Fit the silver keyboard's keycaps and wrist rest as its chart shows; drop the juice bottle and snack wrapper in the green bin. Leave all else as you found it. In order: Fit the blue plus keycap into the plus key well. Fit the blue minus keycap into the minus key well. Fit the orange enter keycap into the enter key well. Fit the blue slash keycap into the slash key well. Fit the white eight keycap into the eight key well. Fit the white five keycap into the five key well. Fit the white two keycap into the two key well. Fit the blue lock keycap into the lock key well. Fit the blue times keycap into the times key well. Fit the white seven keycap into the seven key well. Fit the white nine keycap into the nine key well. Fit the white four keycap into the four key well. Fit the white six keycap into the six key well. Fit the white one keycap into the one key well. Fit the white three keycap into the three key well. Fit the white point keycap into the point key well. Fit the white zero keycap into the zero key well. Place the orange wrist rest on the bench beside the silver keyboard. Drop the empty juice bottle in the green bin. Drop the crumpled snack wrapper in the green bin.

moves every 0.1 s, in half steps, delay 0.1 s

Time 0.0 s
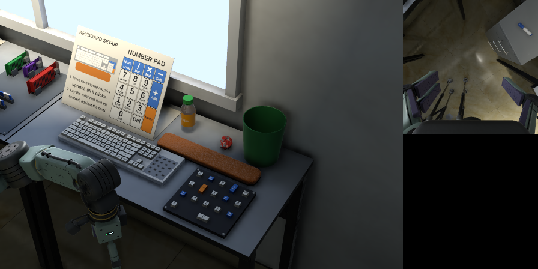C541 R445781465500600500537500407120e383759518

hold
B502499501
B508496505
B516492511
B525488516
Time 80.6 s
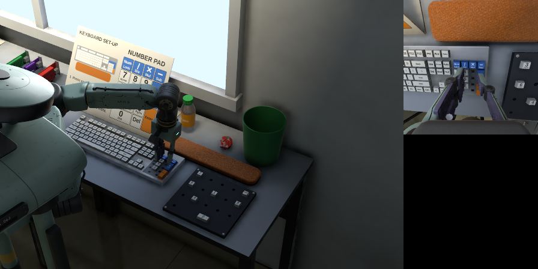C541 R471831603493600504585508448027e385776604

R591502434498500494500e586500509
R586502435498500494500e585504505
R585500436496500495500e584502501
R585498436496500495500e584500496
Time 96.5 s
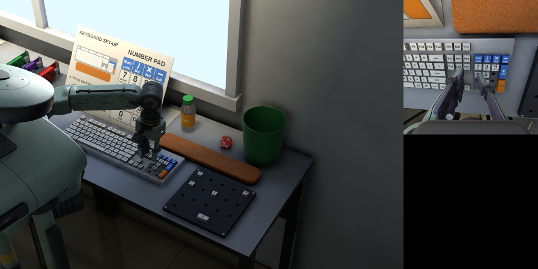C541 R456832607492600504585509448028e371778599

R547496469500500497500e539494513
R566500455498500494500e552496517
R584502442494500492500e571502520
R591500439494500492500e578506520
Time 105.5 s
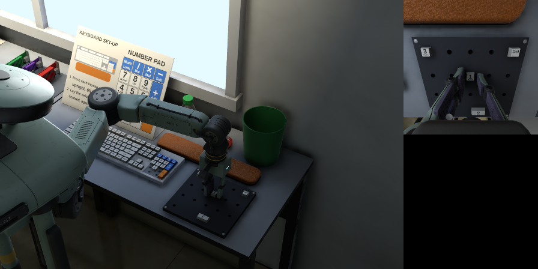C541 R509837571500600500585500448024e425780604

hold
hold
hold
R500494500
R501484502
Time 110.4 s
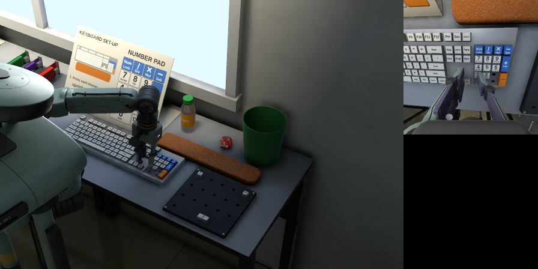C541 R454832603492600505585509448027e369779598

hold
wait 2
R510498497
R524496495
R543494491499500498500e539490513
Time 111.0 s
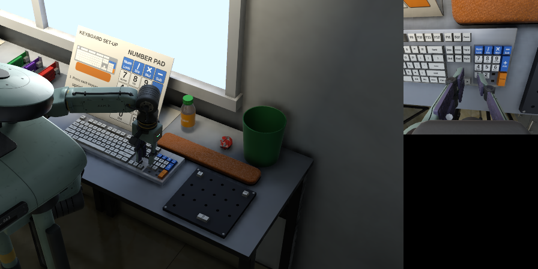C541 R454832603492600505585509448027e369779599

R562496487498500497500
R580498481496500495500
R591498479497500492500
R594502479496500491500e579502517
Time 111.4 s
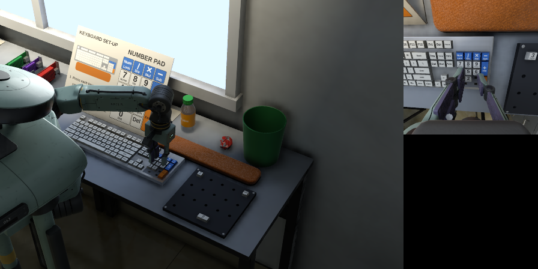C541 R467831600494600503585507448027e381778603

R595502481496500491500
R595504481
R592506480
R571516483
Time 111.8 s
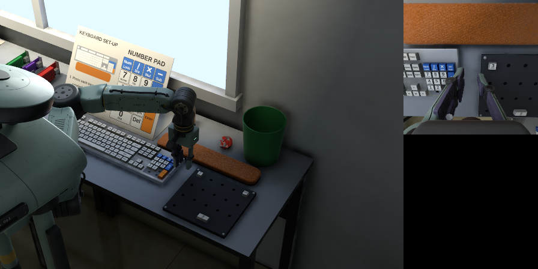C541 R487831596499600500586501448027e398779606

R548526488
R522528496
R506522501e503508500
R500514500499500498500e496504501
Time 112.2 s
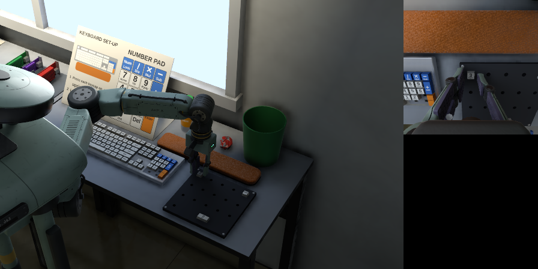C541 R498835594499600500586501448027e410781606

Re496500501
hold
hold
hold
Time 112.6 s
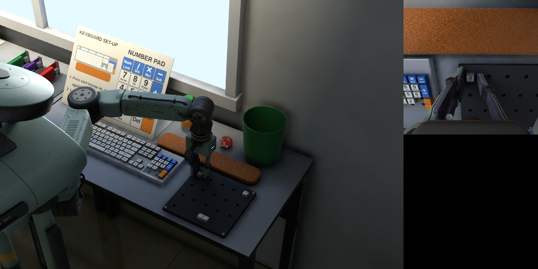C541 R499837594500600500586500448027e409781606

R500500500500500500484
hold
hold
hold
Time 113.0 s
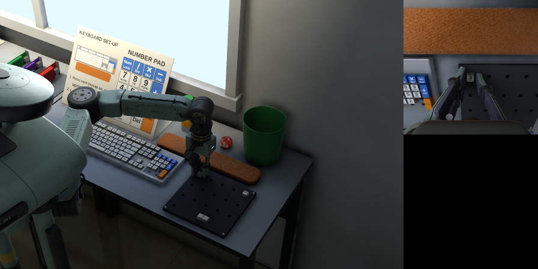C541 R498837594500600500586500448017e409782606

hold
hold
R500494500
R499486498
R490476500
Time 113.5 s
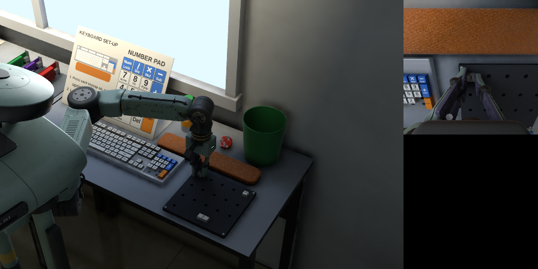C541 R498836594500600500586500448015e409781606

R476468500
R454470504
R427482506
R411496507e411496493
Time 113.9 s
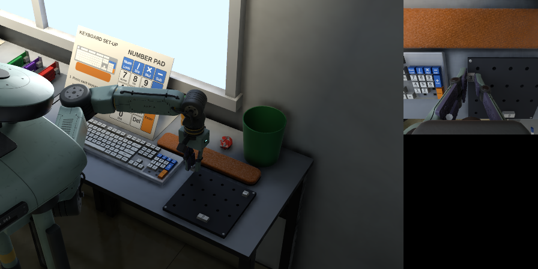C541 R493831594500600500586500448015e404779606

R404500508
R407504508
R419508507
R439514505
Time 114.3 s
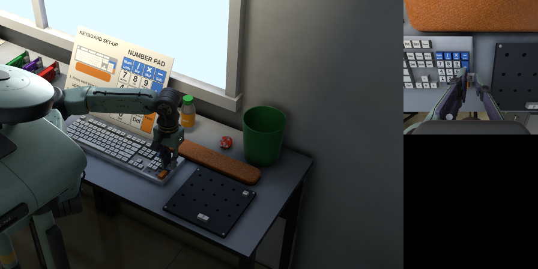C541 R471831596500600500586500448015e384780604

R470516502
R487516502
hold
R500502500
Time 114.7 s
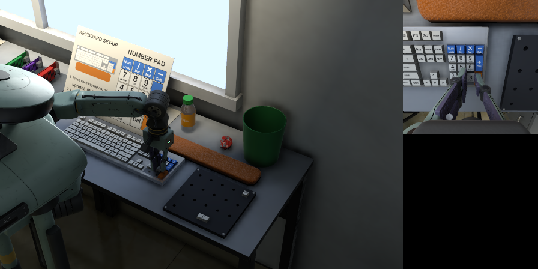C541 R465834596500600500586500448015e376782601

hold
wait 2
R501504502
R502508503
hold
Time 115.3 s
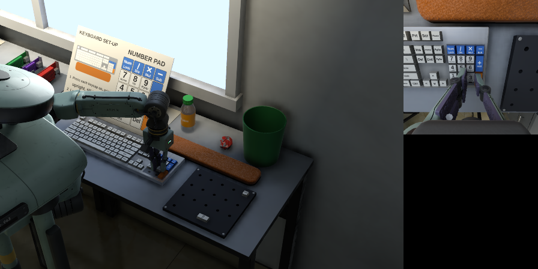C541 R465834596500600500586500448015e376783601

hold
hold
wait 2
R500500500500500500515
R500500500500500500512
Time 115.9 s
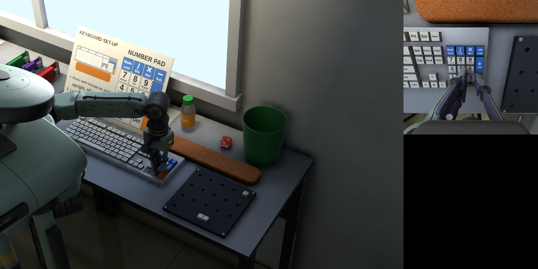C541 R465835597500600500586500448015e376783601

hold
hold
hold
hold
R498498501501500502500
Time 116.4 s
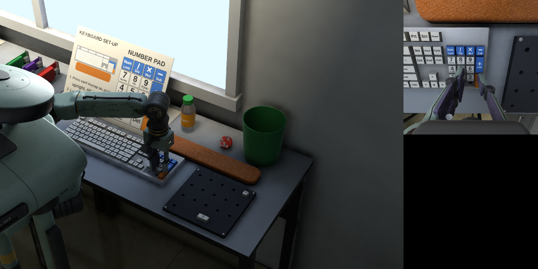C541 R465835597500600500586500448027e376783601

R495490504504500505500
R489488505506500508500
R483494510507500510500e502474499
R484506512504500509500
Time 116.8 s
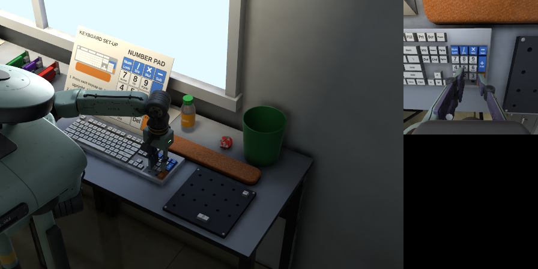C541 R464833597496600503585505448027e377781602

R491514509
R498508504501500502500
R498486501
R498478501
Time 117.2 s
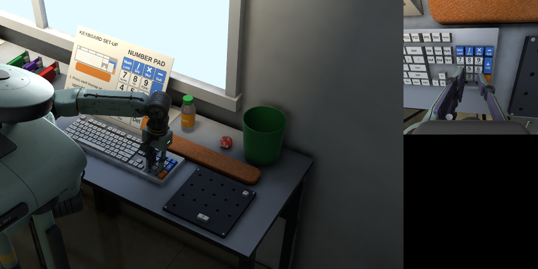C541 R462834599492600504585509448027e377779601

hold
R500496500
hold
hold
hold
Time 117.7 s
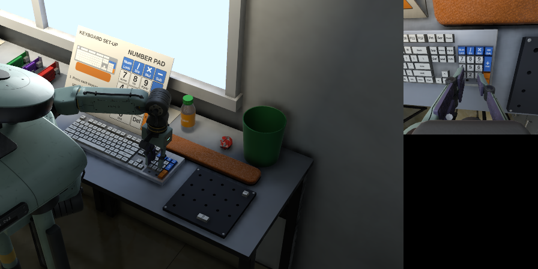C541 R462831599492600505585509448027e377778601

R510498497
R526496491
R550496481499500498500
R575498470e572494517
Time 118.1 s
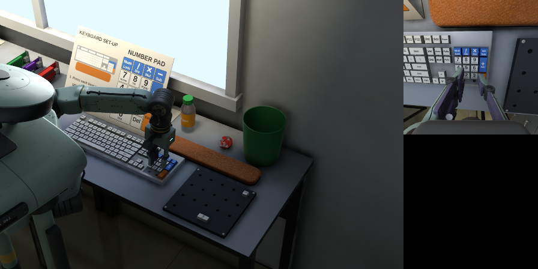C541 R466831598492600504585509449027e379777602

R592500463498500497500e591492516
R602500460496500495500
R602500463498500494500
R602500460498500494500
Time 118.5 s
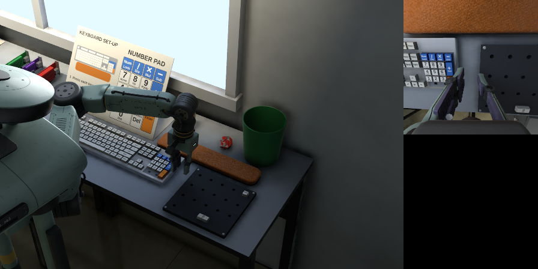C541 R485831590495600502585506448027e398777605

R607502460497500492500e598502496
R603502462e592500490
R603500462498502494500e599498483
R604500459e595502478
